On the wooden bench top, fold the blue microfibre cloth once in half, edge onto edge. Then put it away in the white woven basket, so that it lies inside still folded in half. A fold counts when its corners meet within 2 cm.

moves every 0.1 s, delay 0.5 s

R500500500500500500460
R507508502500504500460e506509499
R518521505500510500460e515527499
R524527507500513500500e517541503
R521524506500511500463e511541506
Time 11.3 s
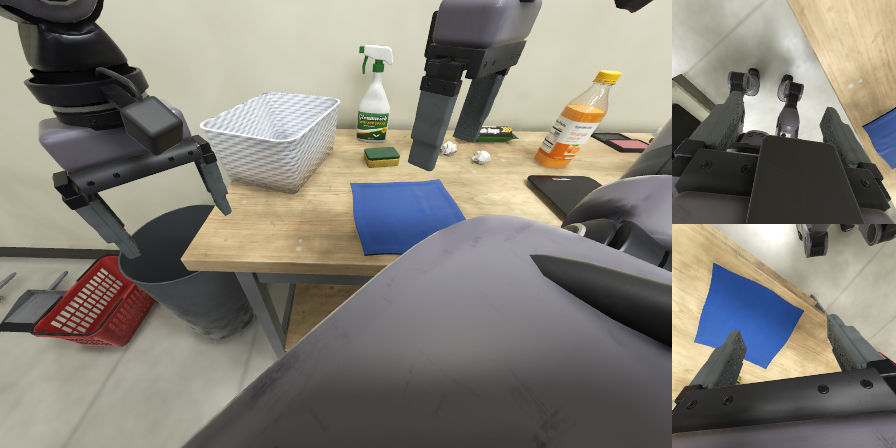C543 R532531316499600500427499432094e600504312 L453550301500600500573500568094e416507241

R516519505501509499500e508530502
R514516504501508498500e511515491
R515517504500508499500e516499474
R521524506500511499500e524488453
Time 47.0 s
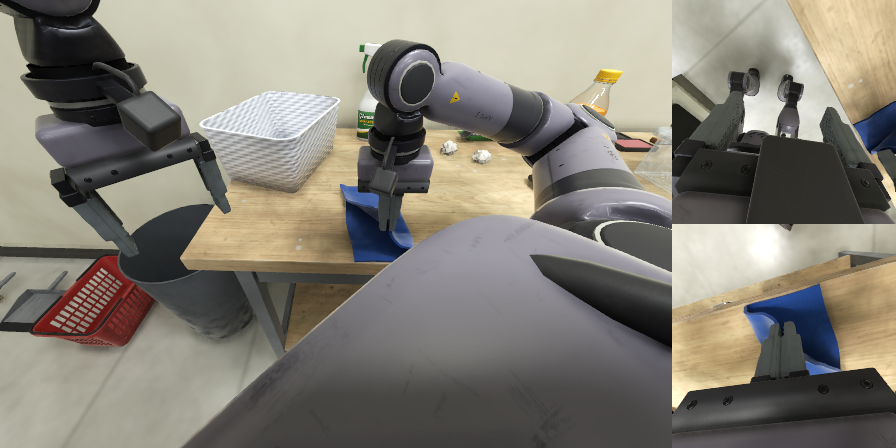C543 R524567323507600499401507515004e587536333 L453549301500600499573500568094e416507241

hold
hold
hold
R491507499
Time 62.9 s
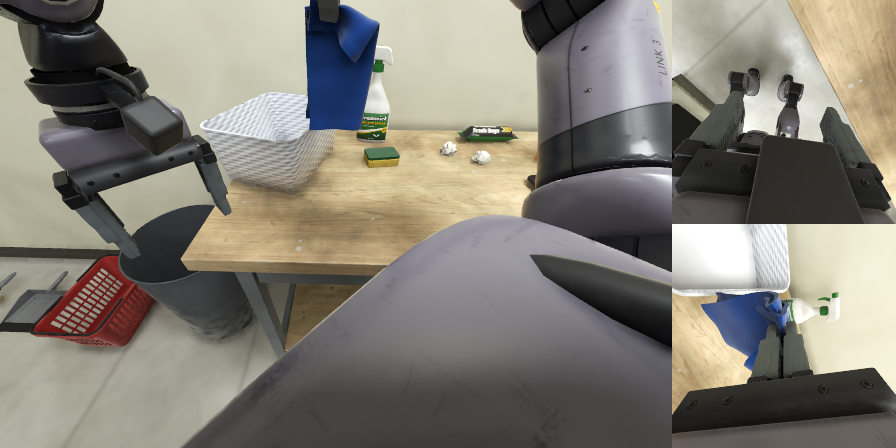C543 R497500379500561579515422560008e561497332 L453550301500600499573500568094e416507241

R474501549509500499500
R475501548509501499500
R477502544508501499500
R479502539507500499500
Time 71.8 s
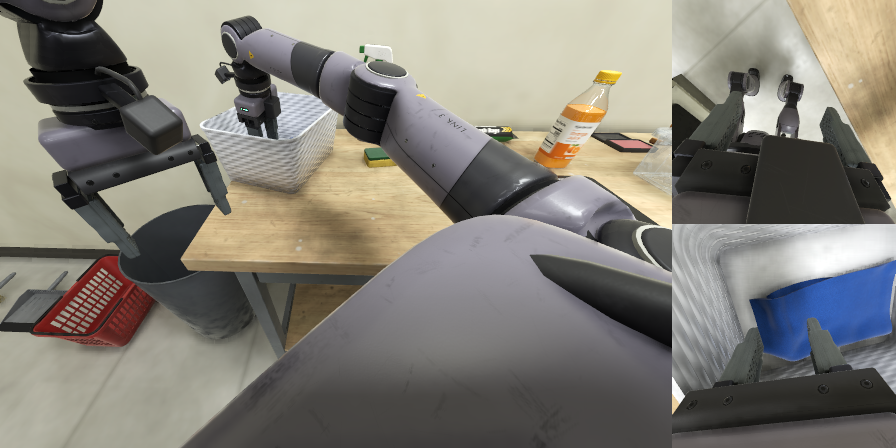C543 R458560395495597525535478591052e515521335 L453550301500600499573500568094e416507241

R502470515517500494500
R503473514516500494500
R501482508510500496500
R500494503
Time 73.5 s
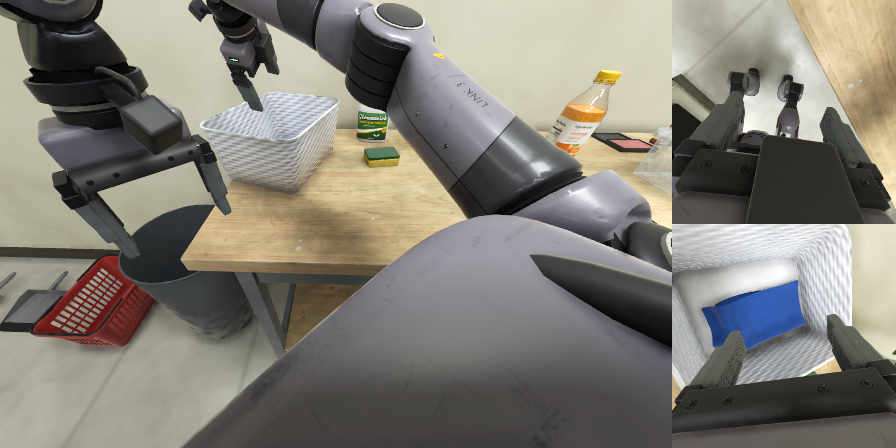C543 R461538402499587549533454582086e516512333 L453550301500600499573500568094e416507241

R499523494489499507500
R498531495492499504500
R498540496495500502500
R498545496496500502500
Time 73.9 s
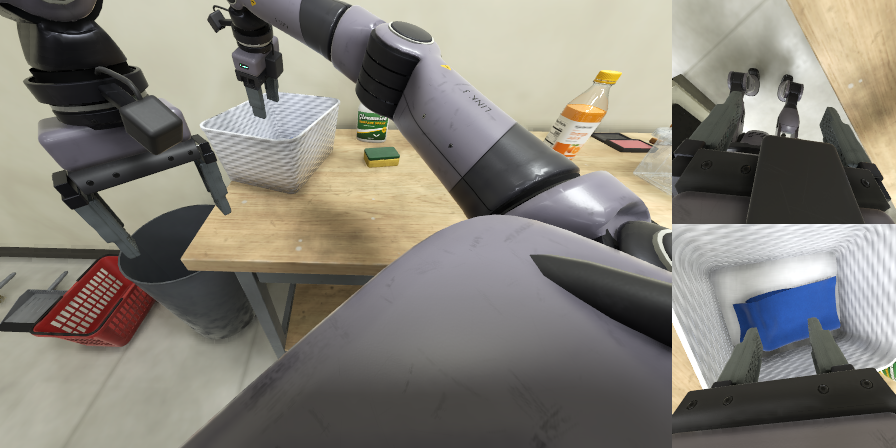C543 R460547398485595529536478591054e519516336 L453550301500600500573500568094e416507241

R498546497496500502500
R497539498496500501500
R497531498497500501500
R499524499
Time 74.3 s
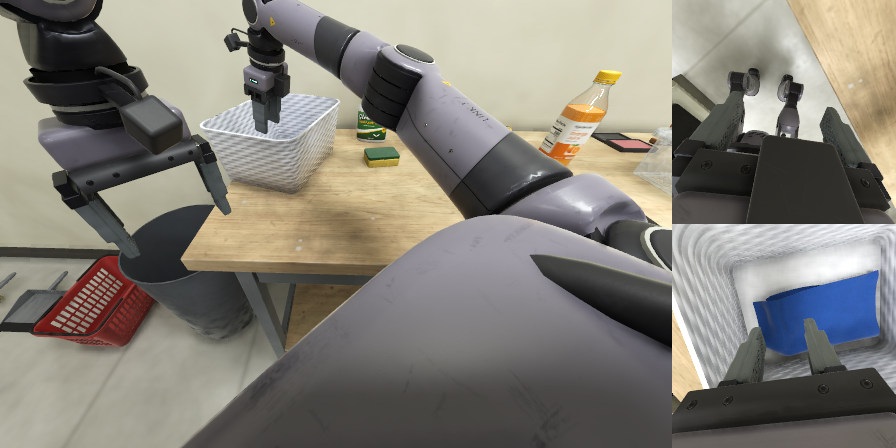C543 R460558396477596515536494593046e523524339 L453550301500600500573500568094e416507241

R500518500
R500509500
R500503500500500500489
R501502502
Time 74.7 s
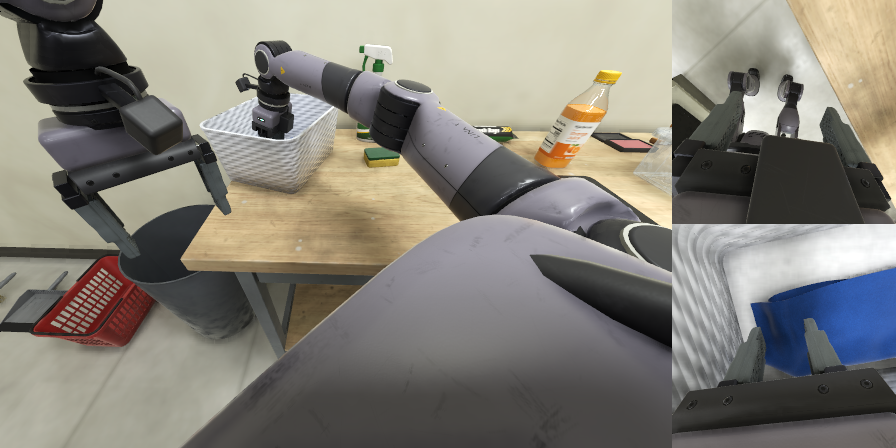C543 R459576395475596510536499593046e525532341 L453550301500600499573500568094e416507241

R502502504499500500490
R503502506
R502502506500500500490
R502502506500500500490
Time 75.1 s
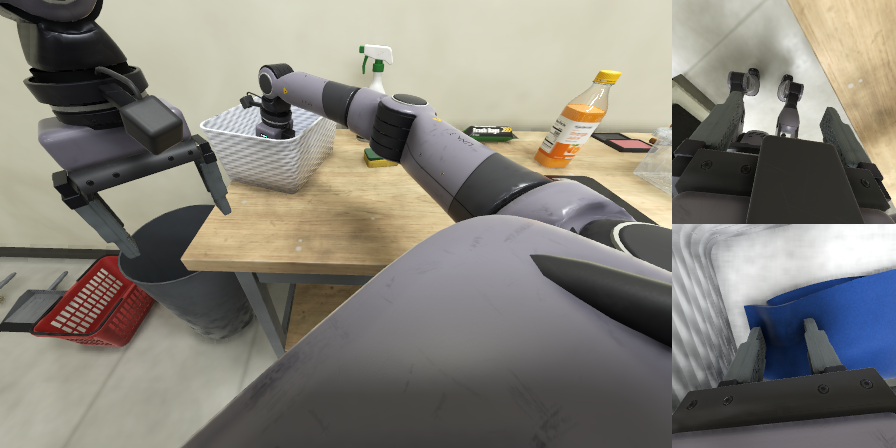C543 R459582395474596510536500593046e526535342 L453550301500600500573500568094e416507241

R502502506500500499490
R503502506500500499490
R502502505500500500490
R502502504500500500490
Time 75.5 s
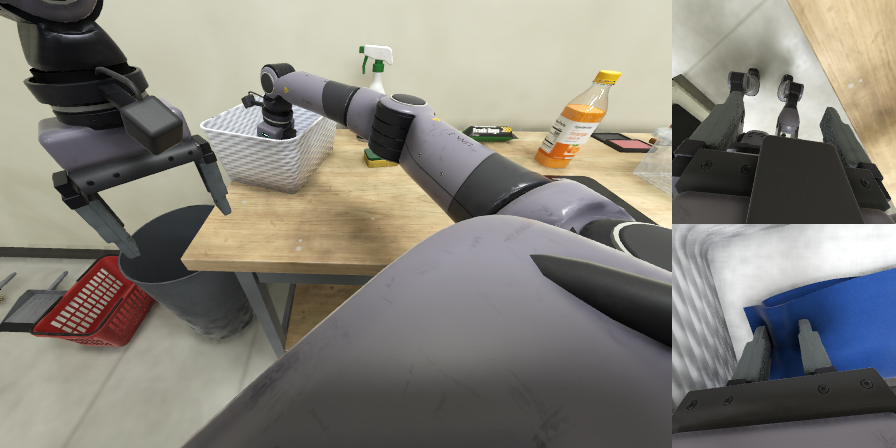C543 R459582397474596510536500593036e524535341 L453550301500600500573500568094e416507241

R501502501499500500490
R500502500499500500492
R500502500500500500492
R500502500500500499492
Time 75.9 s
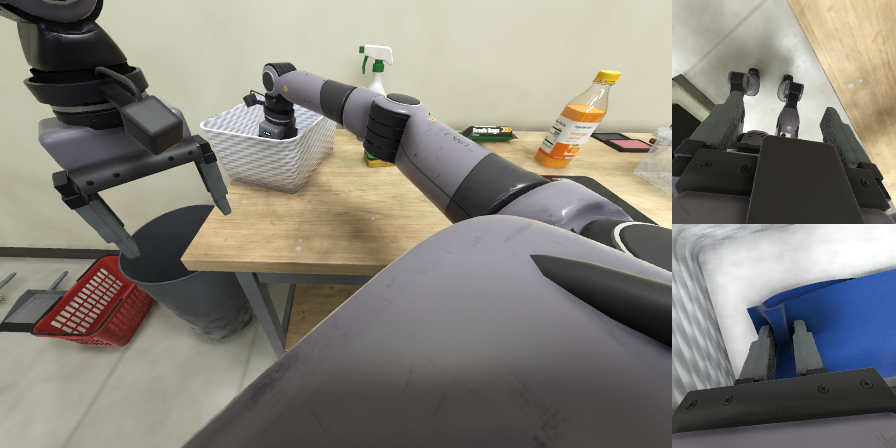C543 R460582399474596510536500593025e522534340 L453550301500600500573500568094e416507241

R500503500500500499495
R500503500500500500495
R501503500500500500495
hold
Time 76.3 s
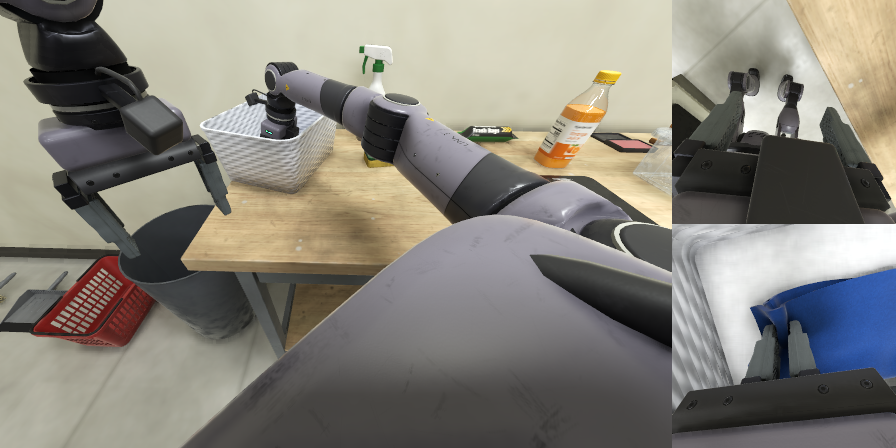C543 R461582399474596510536500593011e522534340 L453550301500600500573500568094e416507241

hold
R500488498
R499474496500500499500
R498465495501500499500
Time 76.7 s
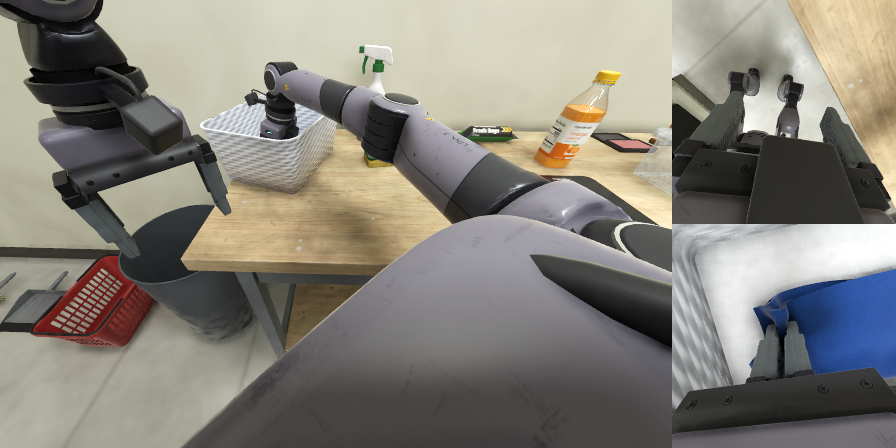C543 R461582399474596510536500593009e522534340 L453550301500600500573500568094e416507241

R499467495
R499478498
R500493500
R500500500
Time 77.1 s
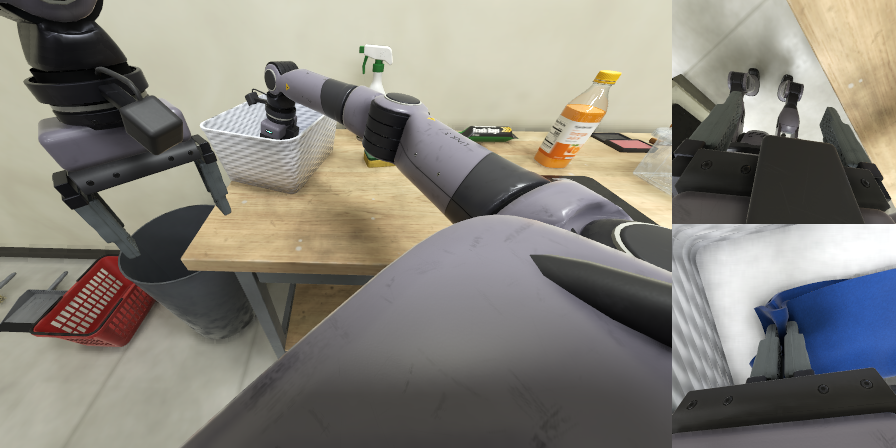C543 R461578399474596510536500593009e522532340 L453550301500600499573500568094e416507241

R501500500501500500500
R500500500
hold
hold
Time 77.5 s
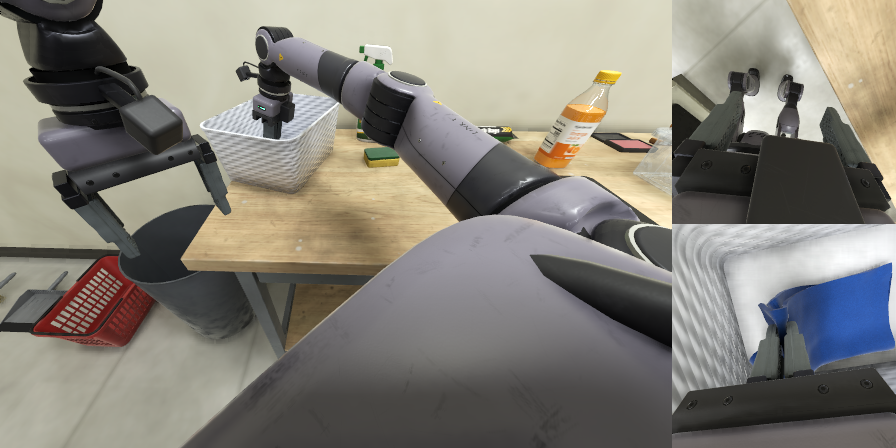C543 R460567397475596511536499593009e521527339 L453550301500600499573500568094e416507241

hold
hold
R500499500
hold
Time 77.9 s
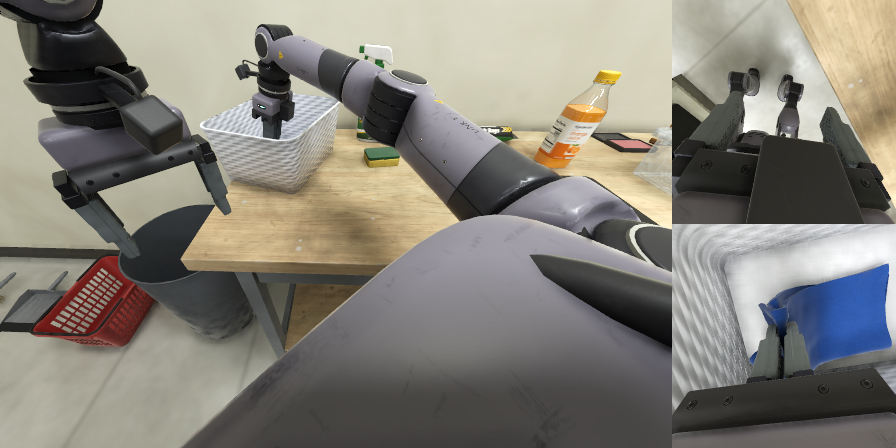C543 R460567397475596511536498593009e522527339 L453550301500600499573500568094e416507241

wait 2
R500512502499500500500
R501524503
R501528503499500500500
R501523503
R500520501
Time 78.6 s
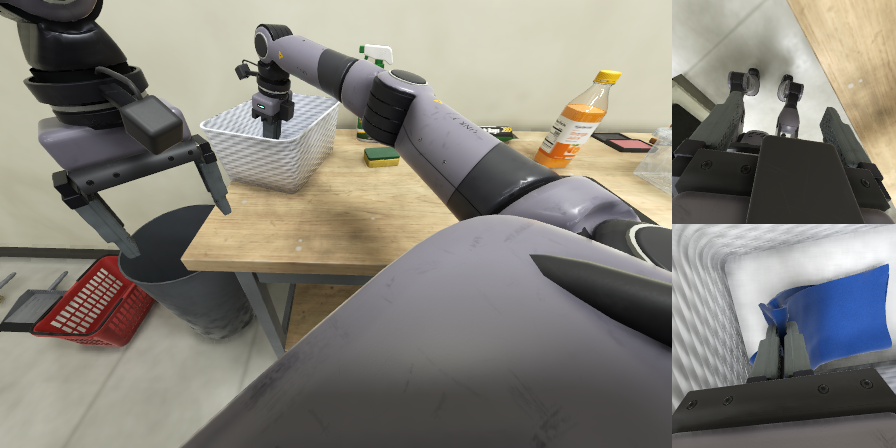C543 R460567397475596511536498593009e522527339 L453550301500600499573500568094e416507241

R500518501500500500512
R499511498
R498506495500500500524
R498506493
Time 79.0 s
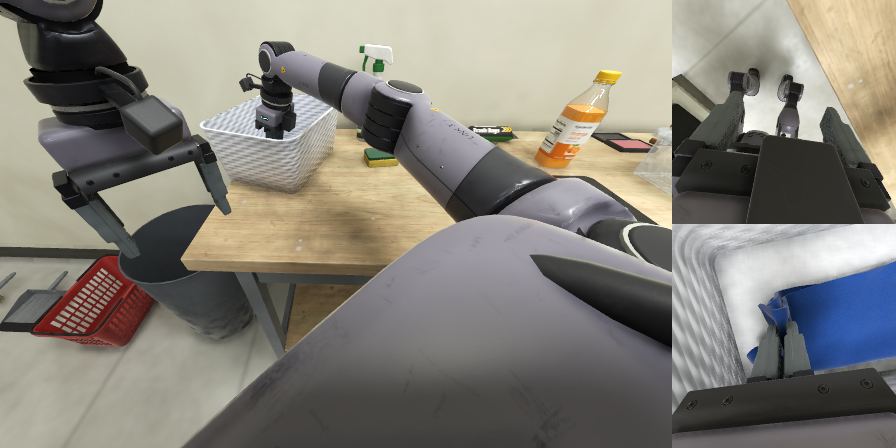C543 R460576398475596510536500593009e522532340 L453550301500600499573500568094e416507241

R498505493499500500534
R498502493
R498502493
hold
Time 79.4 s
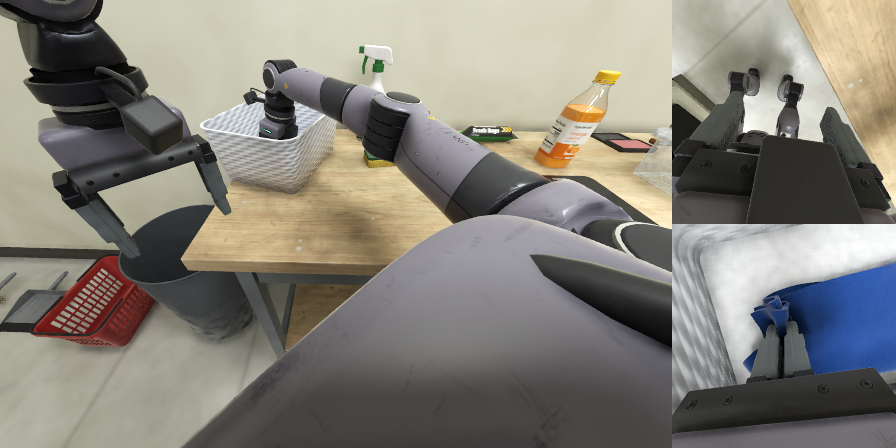C543 R460581398474596510536500593009e523534341 L453550301500600500573500568094e416507241

R499500499500500500497
R501492503
R503485508500500501500
R506484518501500504500
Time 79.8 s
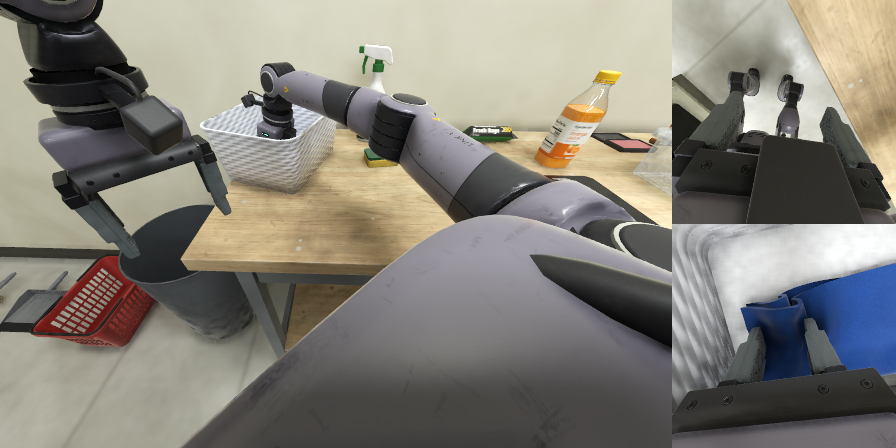C543 R459582395474596510536500593046e526535341 L453550301500600500573500568094e416507241

R508489524502500506500
R506494518
R502498507
hold
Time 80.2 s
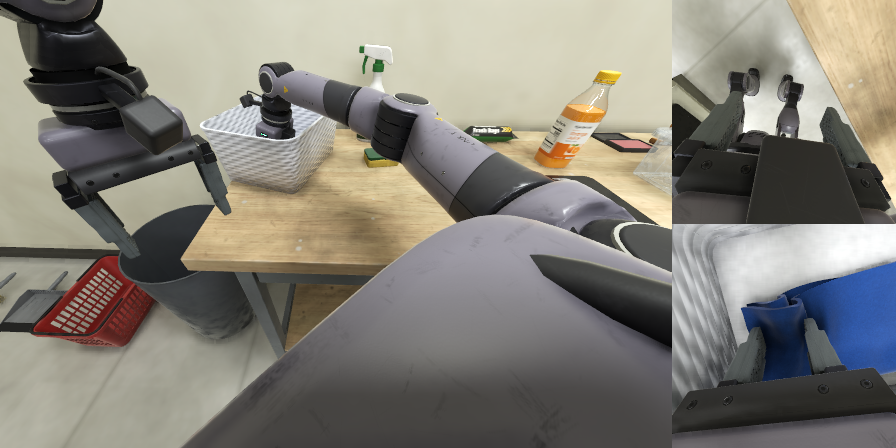C543 R459579395474596510536500593043e525533341 L453550301500600499573500568094e416507241

hold
hold
hold
R498496501500500501500
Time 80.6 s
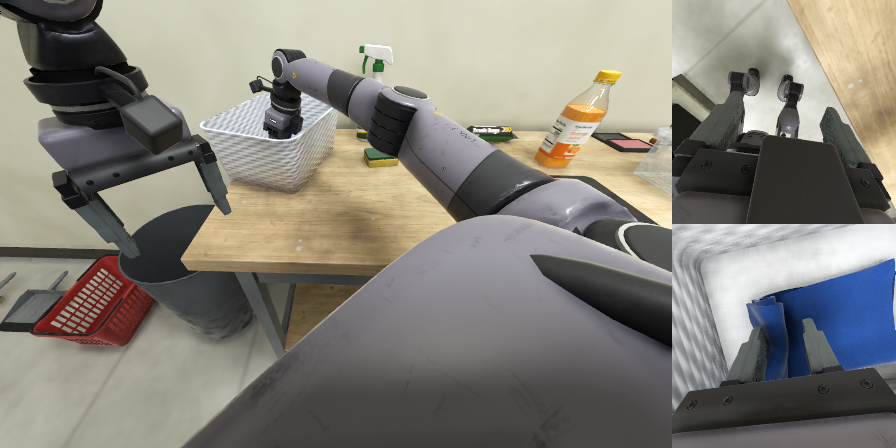C543 R462576403468594512536500593043e523532340 L453550301500600499573500568094e416507241

R496493501501500503500
R493496502501500504500
R493503503501500504497
R495509503
R499511503
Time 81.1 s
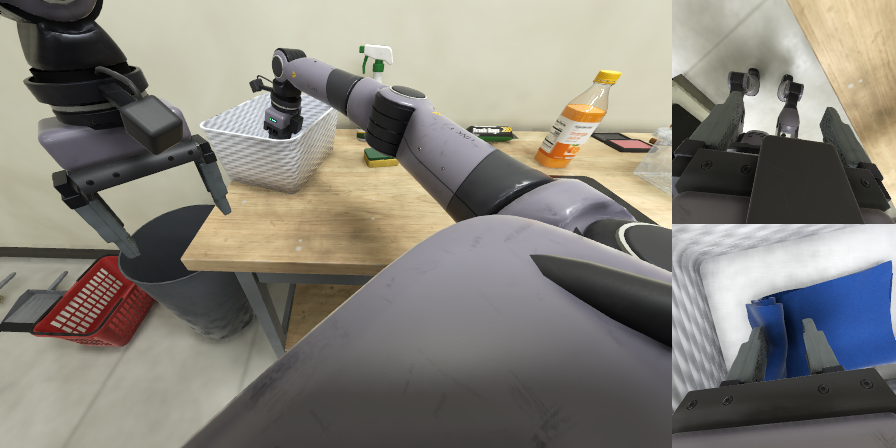C543 R462576403469594512536500593043e523532340 L453550301500600499573500568094e416507241

R501510502
R501509502501500500483
R500506500
R499503497500500500488
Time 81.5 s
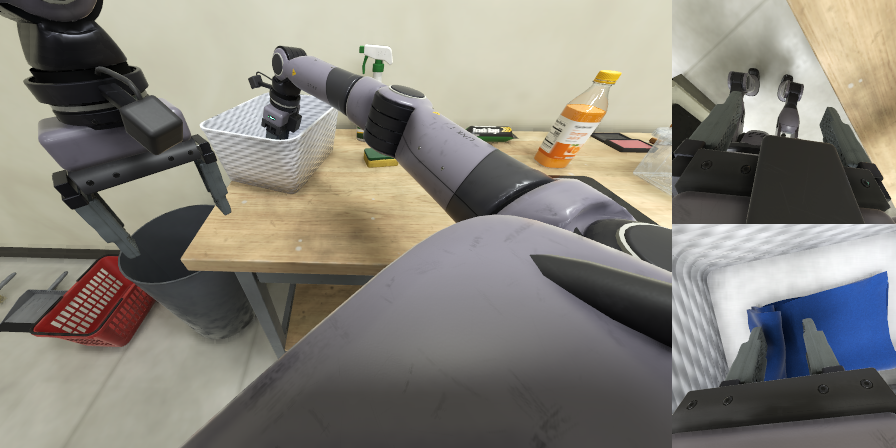C543 R459575404464592513536501593043e523532340 L453550301500600499573500568094e416507241

R498501495
R498501495500500500494
R498501495500500500494
R499501496
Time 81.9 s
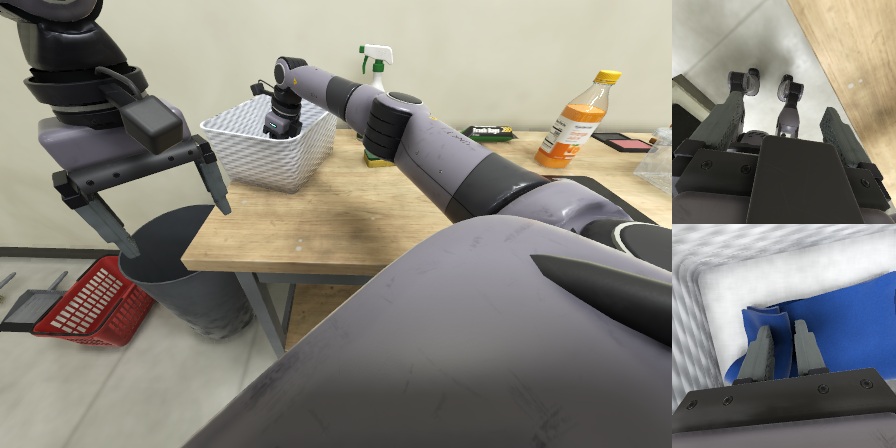C543 R460579405464592514536500593024e524534341 L453550301500600499573500568094e416507241

R499501497
hold
hold
R500501500
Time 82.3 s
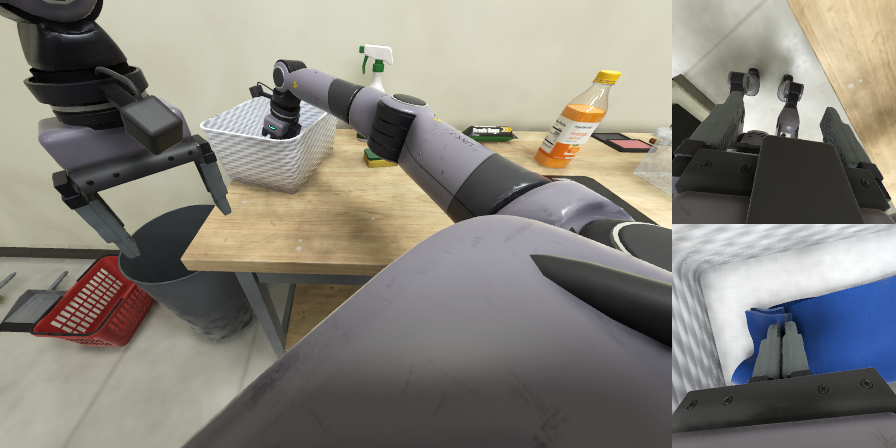C543 R459579403463592514536500593006e526535341 L453550301500600500573500568094e416507241

hold
hold
R499499499
R499498497
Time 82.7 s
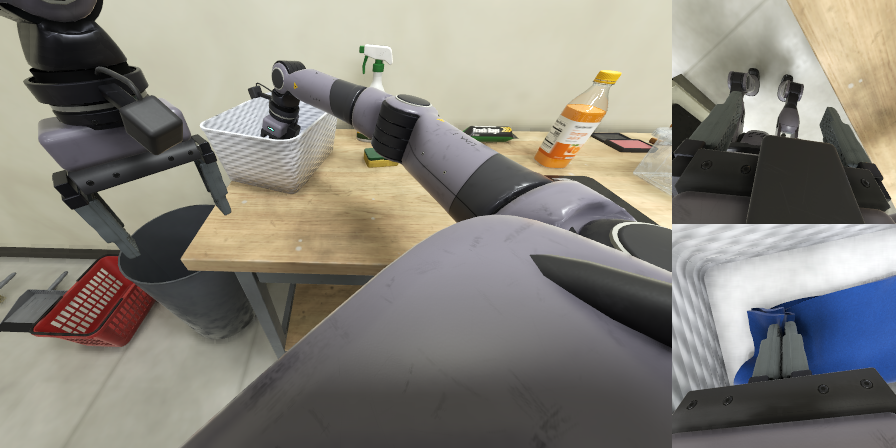C543 R459579402464592514536500593006e527535342 L453550301500600499573500568094e416507241

R498498494500500499500
R497499493499500498500
R497499492499500497500
R497500492499500496500
R497501492498500496500
R497501493498500496500
R499500495499500497500
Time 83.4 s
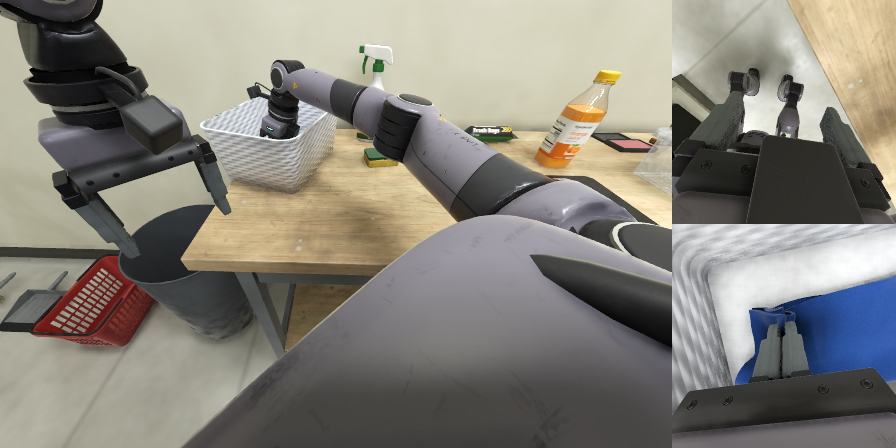C543 R458579400464592514536500593006e527535342 L453550301500600499573500568094e416507241

R500500498
hold
hold
hold
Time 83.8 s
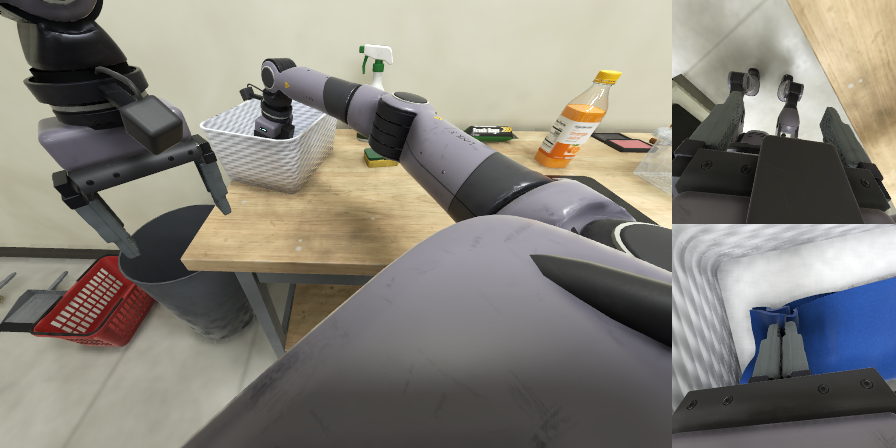C543 R457579397469595511536501593006e524534341 L453550301500600499573500568094e416507241

R499501497500500499500
R498501495499500498500
R497501493499500498500
R497501493499500498500
R498503495499500498500
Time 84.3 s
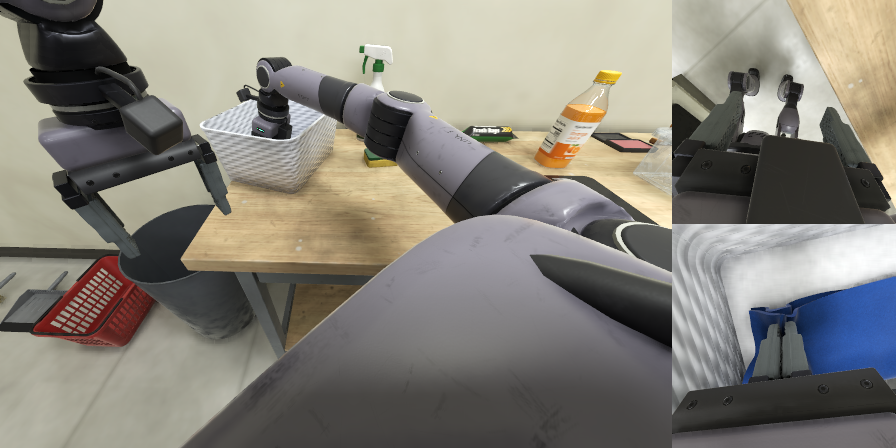C543 R456579396471595511536500593006e523533340 L453550301500600499573500568094e416507241

R498503496500500498500
R500502498500500498500
hold
hold
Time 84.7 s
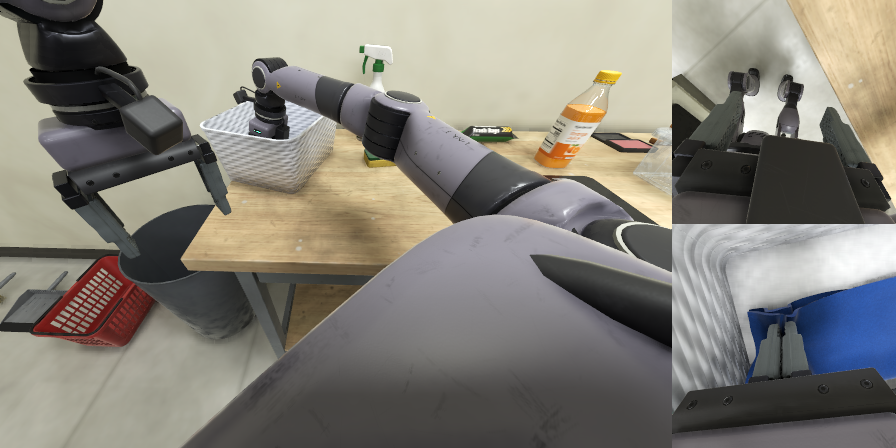C543 R455579394474596510536500593006e522533340 L453550301500600499573500568094e416507241

R500503500
R500505500500500500507
R500505500
R499502499500500500513
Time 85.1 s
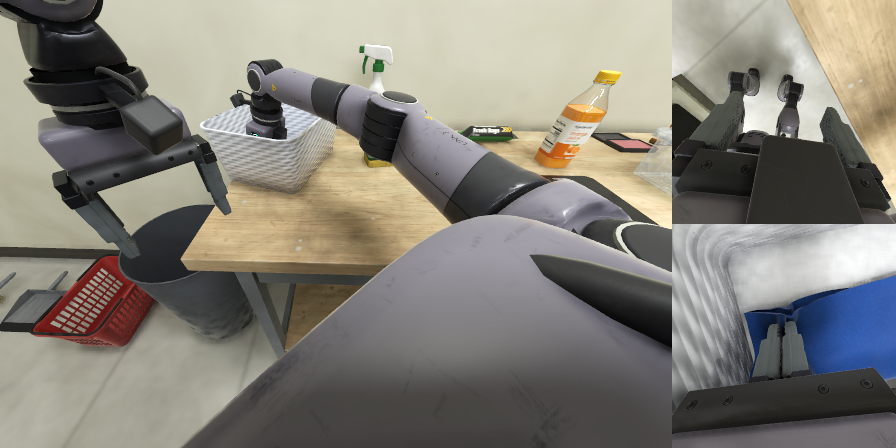C543 R455580393476597509536500593006e521533340 L453550301500600499573500568094e416507241

hold
hold
hold
hold
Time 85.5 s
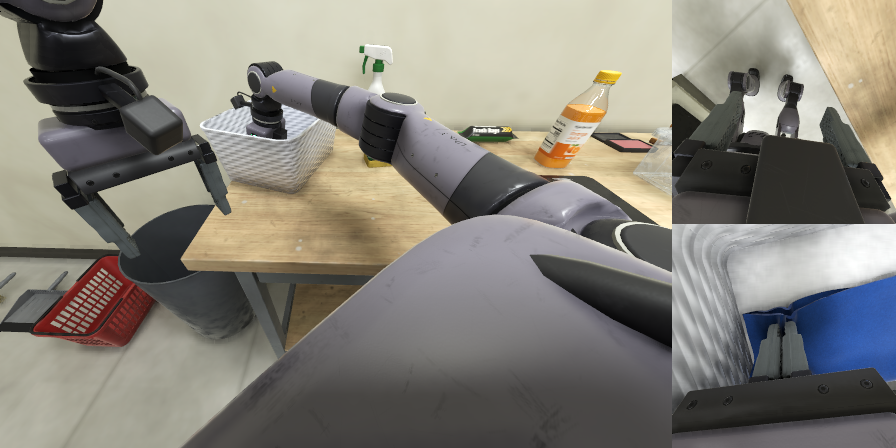C543 R455581393476597509536500593006e521534340 L453550301500600499573500568094e416507241

hold
hold
hold
hold
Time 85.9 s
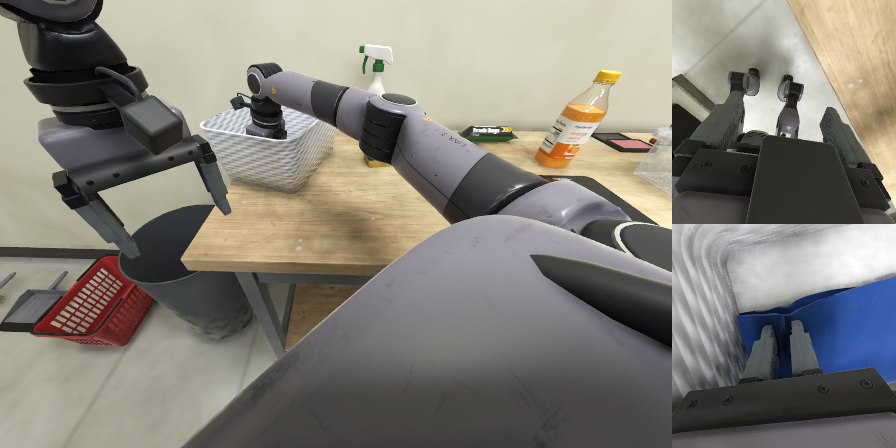C543 R455582392476597509536500593019e521534340 L453550301500600499573500568094e416507241

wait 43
R500500500500500500509
R500497500
R501493501500500500515
R501487502
R501481503500500500531
R500475507503500500500
R500471512507500500500
R500471517512499500500
R500474520514499499500
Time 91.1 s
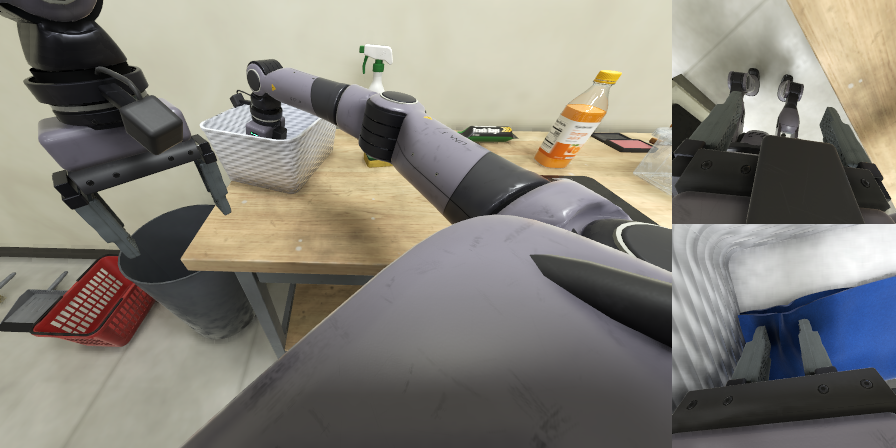C543 R455579393476597509536500593034e521533339 L453550301500600499573500568094e416507241

R500475523515499499500
R499476521515500499500
R499484513510500500500
R499494505
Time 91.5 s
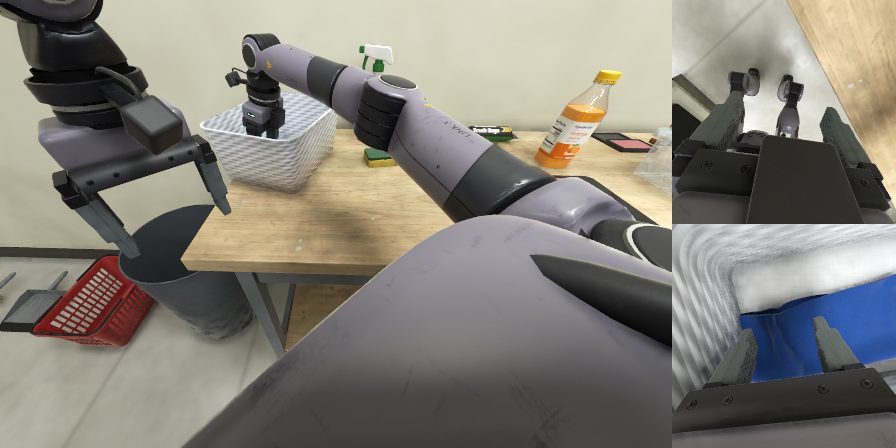C543 R455567397476595518536491593066e519527338 L453550301500600499573500568094e416507241

hold
hold
R505483498499499501528
R511465497499499502500
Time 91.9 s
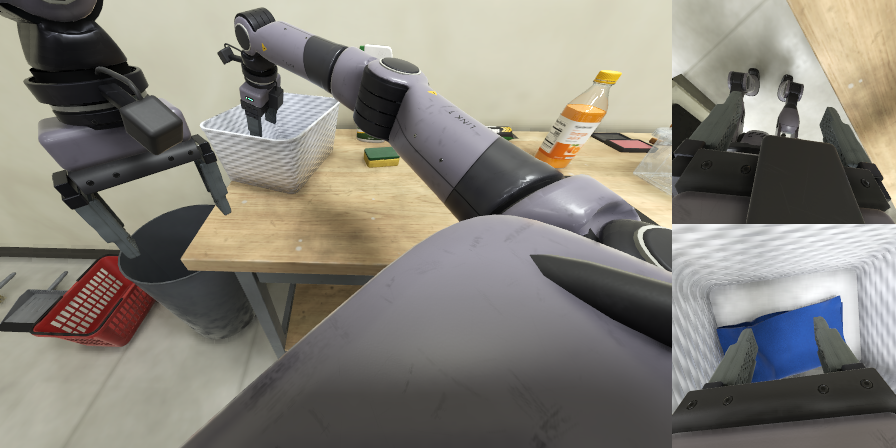C543 R455558405477590536535473590066e519523337 L453550301500600499573500568094e416507241

R514455497500500503500
R514456497
R514455497503500500500
R513456497505500498500
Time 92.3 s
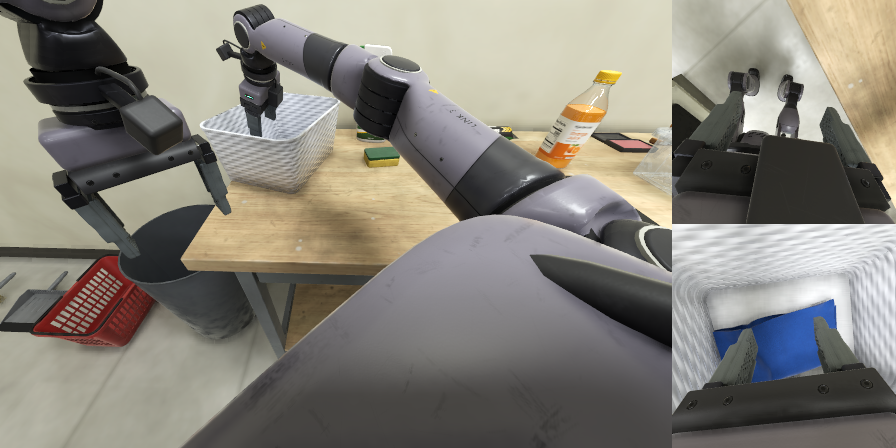C543 R456556405477590536535473590066e519522337 L453550301501600499573500568094e416507241

R509472498504500498500
hold
hold
hold
